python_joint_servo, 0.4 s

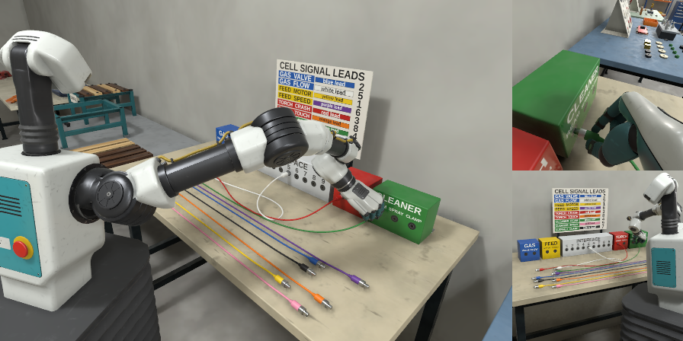R joints -30 122 66 -98 56 -44, 480 -696 57, 43 -25 -87, -51 -86 0, 3, tips 16 33 124, 16 57 126, 6 45 63, -10 43 56, -22 42 51. Torso joints 217. Base. Camera -434 -605 587, 87 26 -42, 29 -96 1
arm.servo_j([-0.520, 2.135, 1.153, -1.715, 0.984, -0.774])
arm.gripper.move(0.003)
arm.move_thumb(0.016, 0.033, 0.124)
arm.move_index(0.016, 0.057, 0.126)
arm.move_middle(0.006, 0.045, 0.063)
arm.move_ring(-0.010, 0.043, 0.056)
arm.move_little(-0.022, 0.042, 0.051)
torso.move(0.217)
base.move(0.000, 0.000, 0.000)

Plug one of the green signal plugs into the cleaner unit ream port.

arm.servo_j([-0.542, 2.157, 1.145, -1.697, 0.994, -0.744])
arm.gripper.move(0.000)
arm.move_thumb(0.021, 0.066, 0.109)
arm.move_index(0.022, 0.026, 0.110)
arm.move_middle(0.006, 0.045, 0.064)
arm.move_ring(-0.010, 0.042, 0.056)
arm.move_little(-0.022, 0.042, 0.052)
